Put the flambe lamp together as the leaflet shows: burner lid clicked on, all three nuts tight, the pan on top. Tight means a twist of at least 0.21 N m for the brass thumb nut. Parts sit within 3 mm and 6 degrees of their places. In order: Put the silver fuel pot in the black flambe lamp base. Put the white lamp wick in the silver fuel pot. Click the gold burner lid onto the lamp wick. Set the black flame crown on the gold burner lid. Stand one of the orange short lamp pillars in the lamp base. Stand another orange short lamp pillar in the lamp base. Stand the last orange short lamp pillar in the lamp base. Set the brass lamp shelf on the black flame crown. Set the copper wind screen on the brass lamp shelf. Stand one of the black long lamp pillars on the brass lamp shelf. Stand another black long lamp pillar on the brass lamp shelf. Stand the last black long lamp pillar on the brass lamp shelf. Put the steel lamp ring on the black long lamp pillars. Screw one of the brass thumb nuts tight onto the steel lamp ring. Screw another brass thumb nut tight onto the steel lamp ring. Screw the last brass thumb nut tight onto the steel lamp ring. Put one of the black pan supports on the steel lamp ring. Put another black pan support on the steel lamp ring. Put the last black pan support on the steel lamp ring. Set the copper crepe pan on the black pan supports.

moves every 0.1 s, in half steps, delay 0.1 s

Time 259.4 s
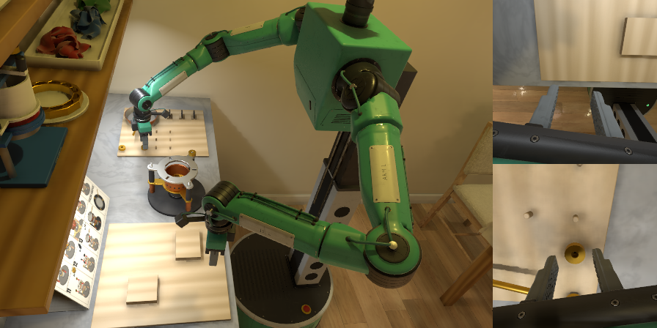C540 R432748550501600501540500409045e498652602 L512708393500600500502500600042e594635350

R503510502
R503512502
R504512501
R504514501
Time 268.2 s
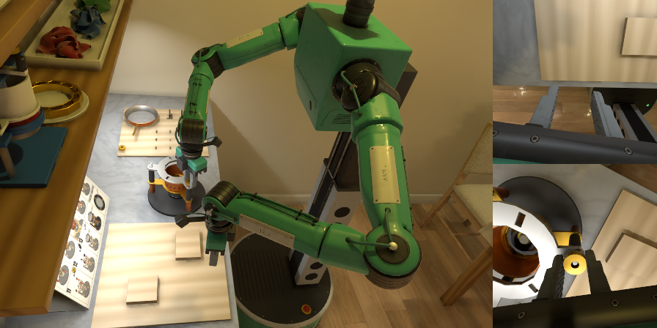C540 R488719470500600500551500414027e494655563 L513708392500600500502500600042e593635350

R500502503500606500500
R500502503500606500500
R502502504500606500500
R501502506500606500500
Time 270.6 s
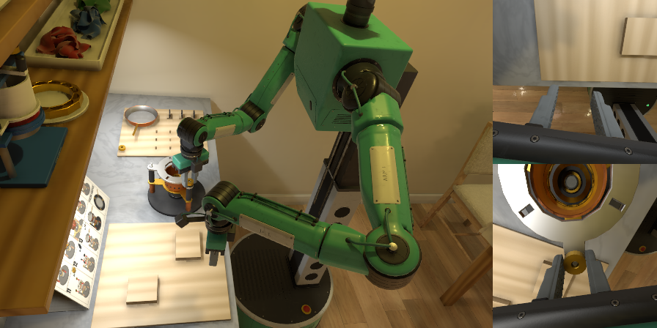C540 R487719470499600501588500547027e538692544 L512708393500600500502500600042e593635350

R505500504498596499500e501500496
R505500504500584500500e506500492
R503500502500568500500e498498499
R503500502500548500500
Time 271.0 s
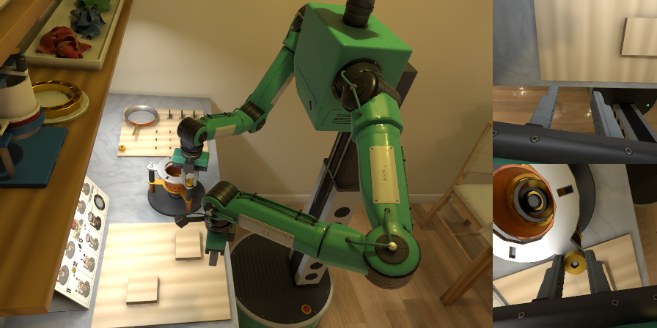C540 R488719470500600500598500482027e538692544 L512708393500600500502500600042e593635350

R502500504500530500500
Re501500496
R502500504500504500500
hold
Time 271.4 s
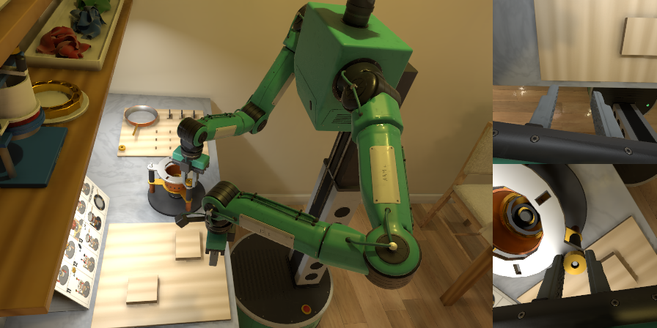C540 R488719470500600500593500464027e539693543 L513708392500600500502500600042e593635350

hold
R502502504500500500514
R500502503500500500511
R500502503
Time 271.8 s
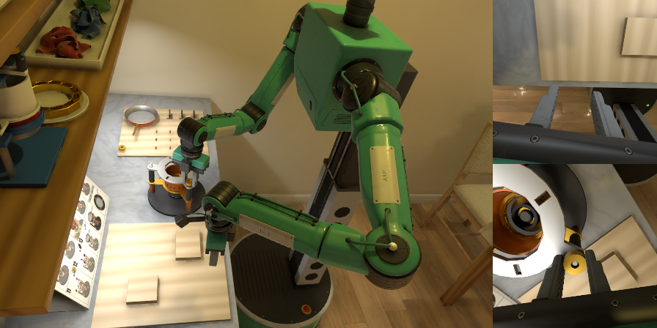C540 R488720471500600501593500464039e539693543 L513708393500600500502500600042e593635350

hold
R502498501500494500500
R503498502500482500500
R503498502500462500500
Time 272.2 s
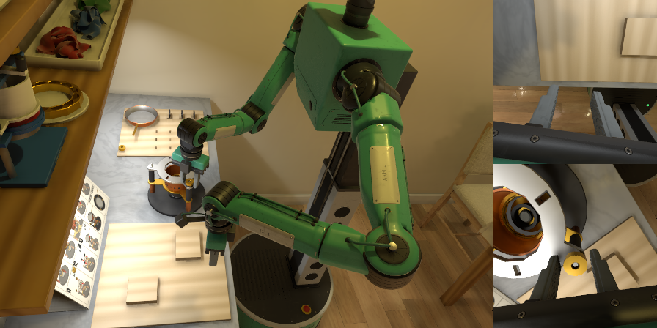C540 R488720470500600501594500467038e539693544 L512708393500600500502500600042e593635350

R500498503500440500500e463488523
R500498503498420499500
R500498503498404499500
R502498501500398500500e446474532
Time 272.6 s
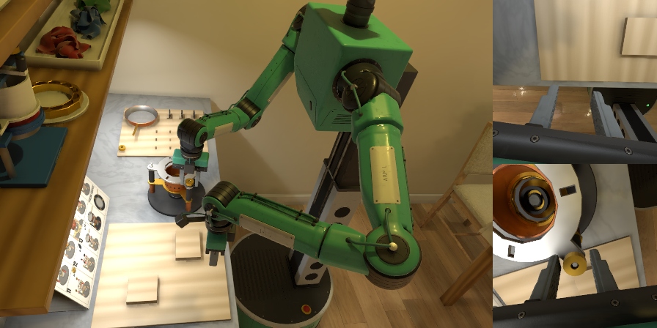C540 R488720470500600501599500517038e530690550 L512708393500600500502500600042e593635350

R502496501500394500500
R502496504498394499500
R502498504498394499500
R502500501500394500500e449464522
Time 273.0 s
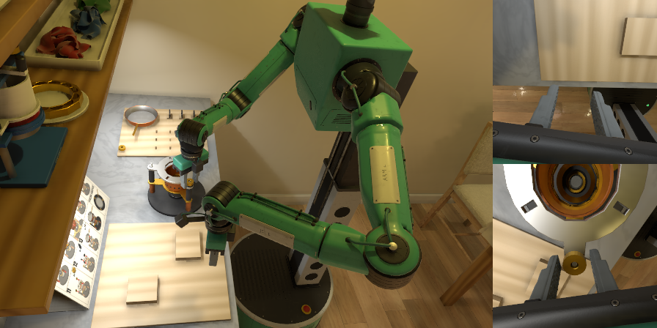C540 R488720471499600500556500583038e519684556 L512708393500600500502500600042e593635350

R502498501500394500500
R500498503501394498500
R503498502500394497500
R503498502498394499500
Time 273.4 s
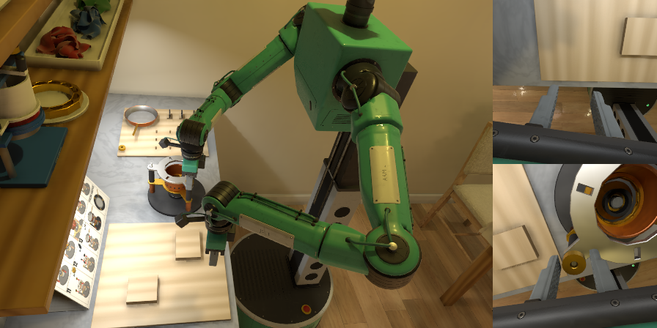C540 R488720470499600501479499598038e510676560 L512708393500600500502500600042e593635350

R503496502500392500500e462458511
R502496504500392500500
R500498503500394500500
R503500502500394500500
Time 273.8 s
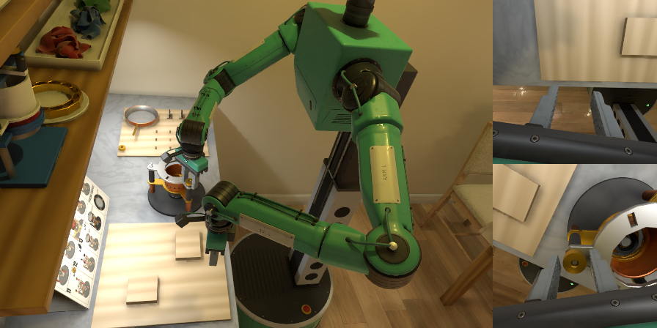C540 R488720471499600500414500551038e502667563 L512708393500600500502500600042e593635350

R502498504500394500500
R500496503498394499500
R500498503500394500500
R500498503500394500500e474460495
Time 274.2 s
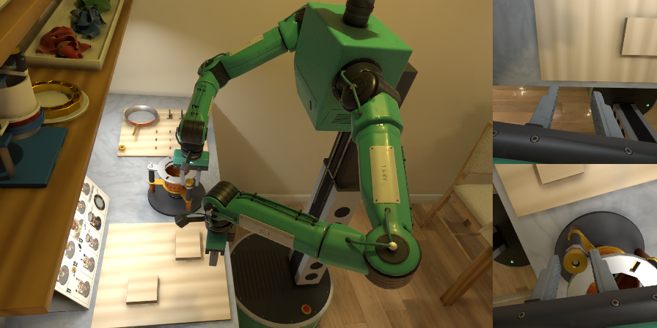C540 R488720471500600500407500464038e497660564 L512708393500600500502500600042e593635350

R502498501500394500500
R502498501500392500500
R503498502500392500500
R502496501500394500500
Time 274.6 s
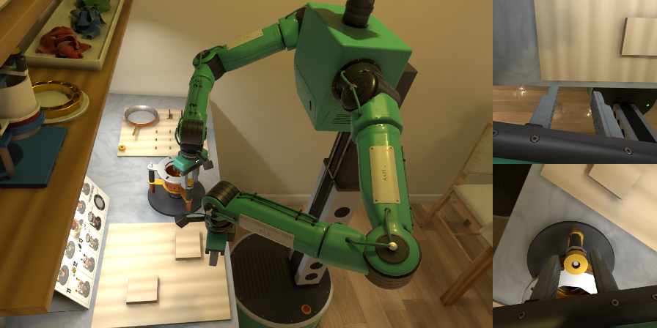C540 R488720471500600500463500407038e492652563 L512708393500600500502500600042e593635350

R502498501500394500500
R503498502500394500500
R502498504500394500500
R502498504500392500500e487466490
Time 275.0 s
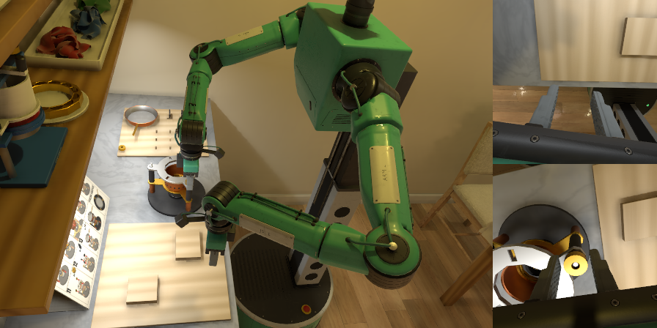C540 R488720470500600500532500405038e489646562 L512708393500600500502500600042e593635350

R500496503498392499500
R502496501498400499500
R503498502500412500500
R502498504500432500500
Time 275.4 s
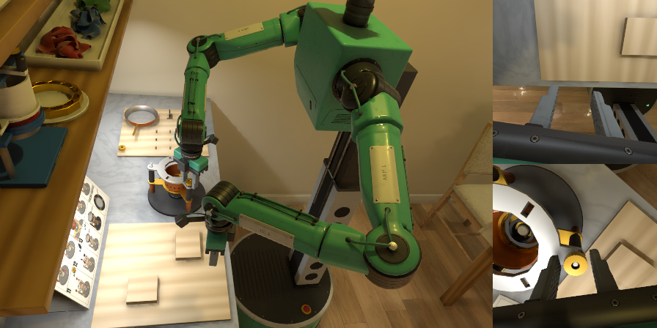C540 R488720470500600500589500455038e487640560 L512708393500600500502500600042e593635350

R502498501500454500500
R500498503500474500500
R502498504500490500500
hold
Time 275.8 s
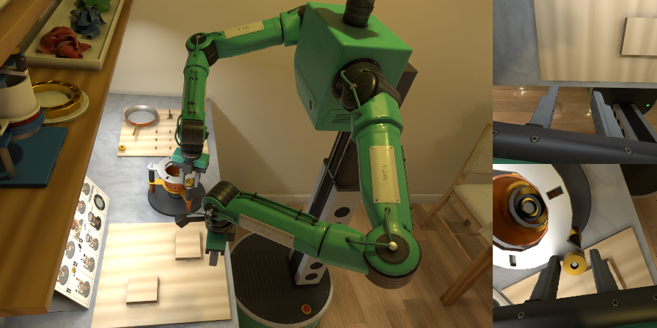C540 R488720471500600501599500484038e486638560 L512708393500600500502500600042e593635350

hold
R502498501500500500495
hold
hold
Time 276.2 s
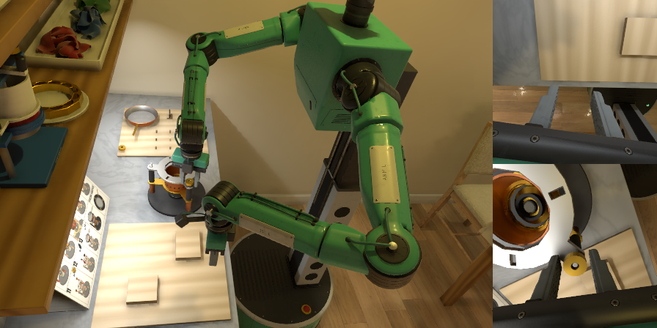C540 R488720471500600501599500484033e486638560 L512708393500600500502500600042e593635350

R503498502500500500495
hold
R502498504499500502495
hold
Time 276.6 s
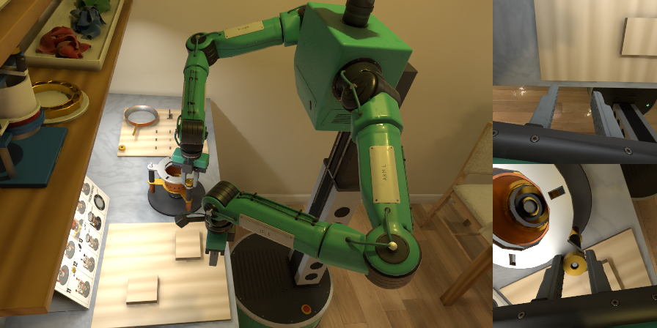C540 R488720471500600500599500484027e486638560 L512708393500600500502500600042e593635350

R503498502500500500500
hold
R503498502500500500495
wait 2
R503498502500512500500
R503498502500528500500
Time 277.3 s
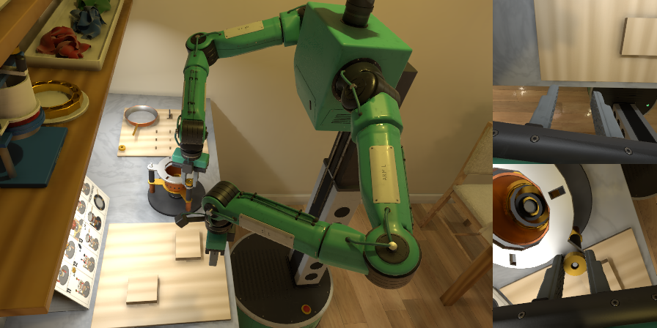C540 R488720471500600501599500483027e487639560 L512708393500600500502500600042e593635350

R503498502500550500500
R503498502500570500500e504512501
R502498504500588500500
R502498504500600500500
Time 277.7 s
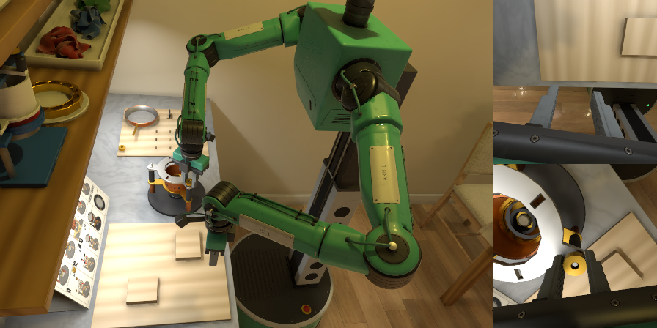C540 R488720470500600500582500443027e488642561 L512708393500600500502500600042e593635350

R502498504500606500500
R502498504500606500500
R500498503500606500500
R499498504500608500500
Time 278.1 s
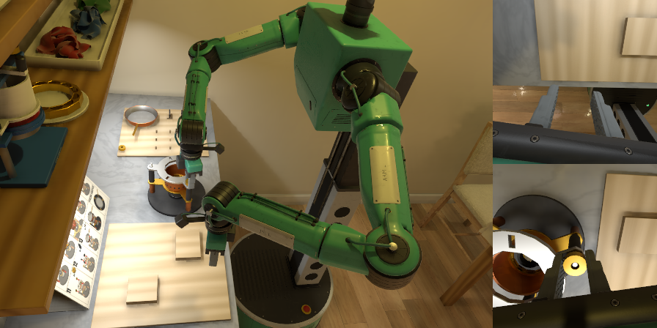C540 R488720470501600500517500401027e490648562 L512708392500600500502500600042e593635350

R499498504500608500500e512526501
R499498504500606500500
R501498506500606500500
R500498507500608500500
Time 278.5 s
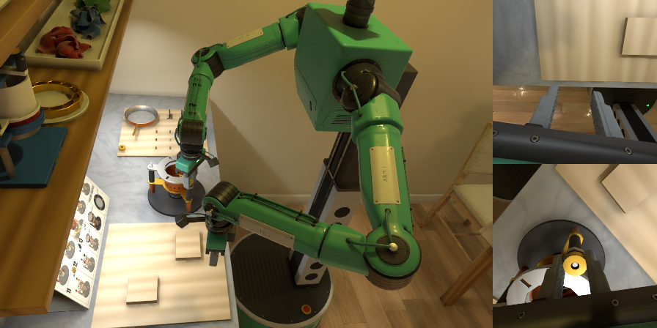C540 R488720470501600499440500420027e494655563 L513708392500600500502500600042e593635350

R500498507500608500500
R500496507502608501500
R500498507502606501500
R501498508500606500500e522530494
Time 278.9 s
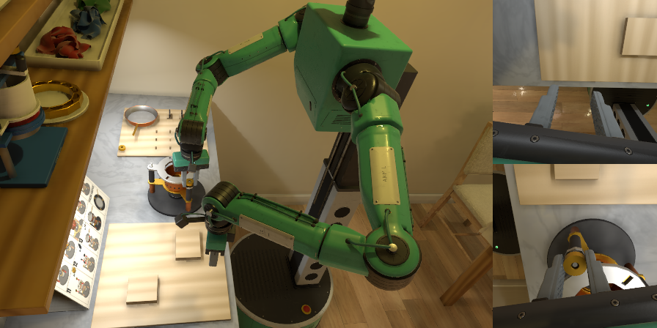C540 R488720470500600499401500489027e499663563 L512708392500600500502500600042e593635350

R501498508500608500500
R502498507501608498500
R502498507501608498500
R502498507500606500500
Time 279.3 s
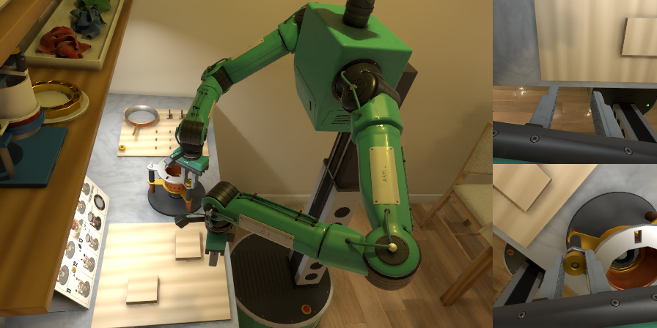C540 R487720470500600500424500565027e505671562 L512708392500600500502500600042e593635350

R502498507500606500500e532532487
R502498507500608500500
R504496505500608500500
R504496505500606500500
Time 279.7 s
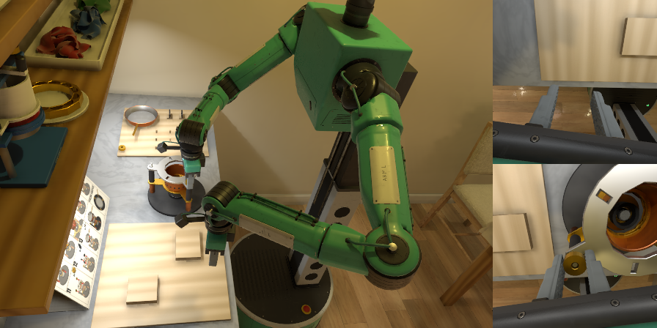C540 R487720470499600500505500600027e513679559 L512708392500600500502500600042e593635350

R504496505500606500500e539532477
R504496505500608500500
R504496505500606500500
R502496504500606500500e545526469
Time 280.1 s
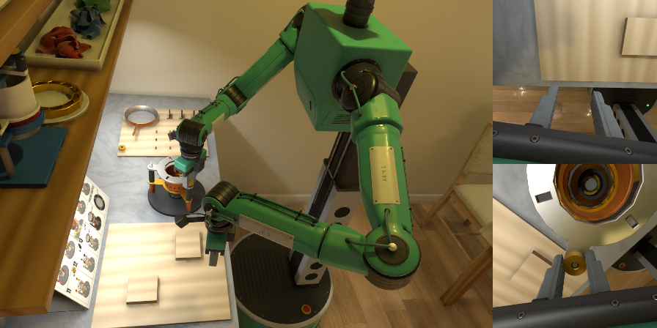C540 R487720470500600501576500566027e523686554 L512708392500600500502500600042e593635350

R502496504500606500500
R503496502500606500500
R503496502500596500500e543516465
R503496502500580500500
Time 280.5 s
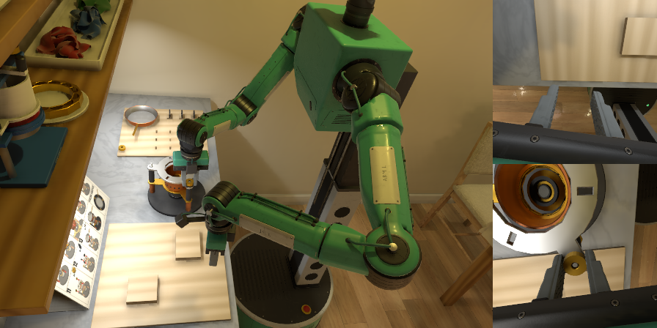C540 R488720471500600501600500493027e534691547 L512708392500600500502500600042e593635350

R503496502500556500500
R502496504500536500500
R502496504500518500500
hold
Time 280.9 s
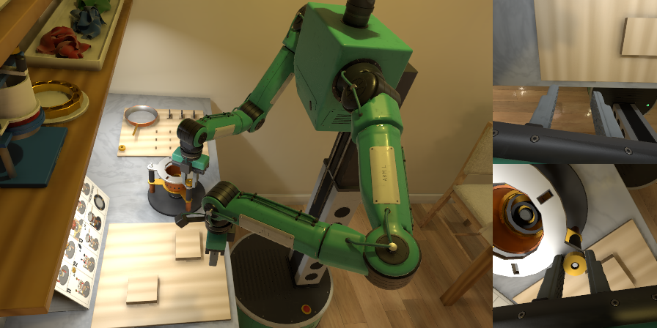C540 R488720471500600501593500463027e538693544 L512708392500600500502500600042e593635350

hold
R502496504499498502515
R502498504499498502511
R502498501500498500500
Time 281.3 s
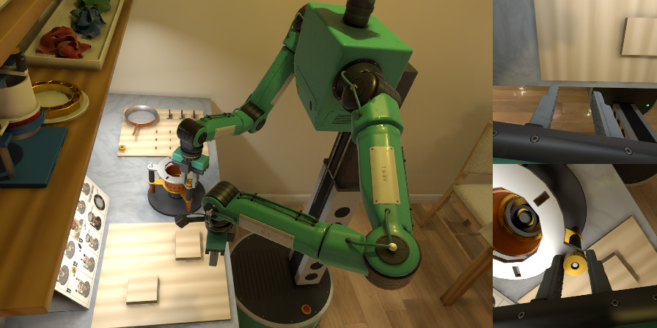C540 R488720471500600500593500463040e539693544 L512708393500600500502500600042e593635350

hold
R503498500500498500500
R502500501500488500500
R503500502500474500500
